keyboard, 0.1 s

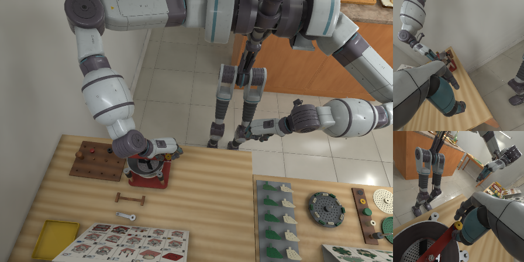R -97 922 403, 1 100 0, 95 -1 31, 28, tips 22 34 153, 34 82 154, 9 82 155. L 284 887 478, -1 100 2, 99 2 -11, 23, tips 21 -28 153, 22 -88 154, 9 -54 93. Base. Camera 1113, 3 87 50, 100 -3 0

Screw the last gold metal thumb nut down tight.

R> q13 x1
